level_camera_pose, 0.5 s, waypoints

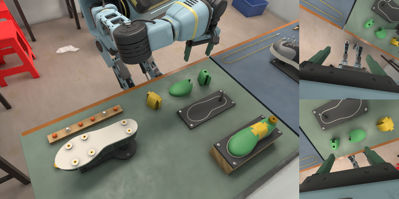R 222 545 661, -1 100 0, -92 -1 -40, 93. L 296 415 867, 0 100 0, -70 0 -72, 110. Base. Camera 738, 4 79 61, 100 -5 0
R556636415499600500408499460093 L574604467500600500430500428110 B500500500

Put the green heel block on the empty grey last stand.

R574664424500600500401500486086
